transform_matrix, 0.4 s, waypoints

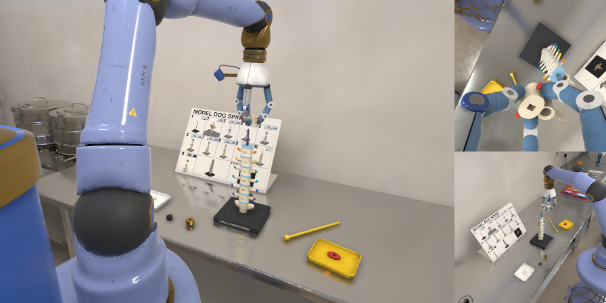R 471 -185 347, 0 0 -100, 96 -28 -1, 23, tips 0 -15 147, 18 11 146, -19 12 146. Base. Camera -270 -190 525, 93 8 -35, 10 -99 4
matrix: 0.276 0.961 -0.005 0.471 0.961 -0.276 0.001 -0.185 -0.001 -0.005 -1.000 0.347; gripper: 0.023; thumb: 0.000 -0.015 0.147; index: 0.018 0.011 0.146; middle: -0.019 0.012 0.146
base: 0.000 0.000 0.000

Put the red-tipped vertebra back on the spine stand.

matrix: 0.275 0.961 -0.002 0.507 0.961 -0.275 0.002 -0.181 0.001 -0.003 -1.000 0.355; gripper: 0.009; thumb: 0.000 -0.005 0.142; index: 0.009 0.005 0.142; middle: -0.009 0.004 0.141
